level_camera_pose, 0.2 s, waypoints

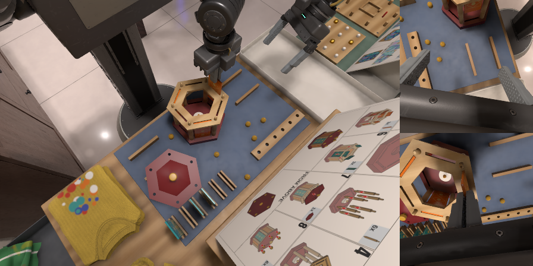R 38 490 357, 0 100 0, 75 0 66, 3. L 210 474 420, -50 83 -25, -26 13 96, 110. Base. Camera 703, -1 93 36, 100 1 0
R509622339500600500575500566003 L553618355450583475474513596110 B500500500

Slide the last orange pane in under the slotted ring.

R509627339500600500575500566000 L552618355
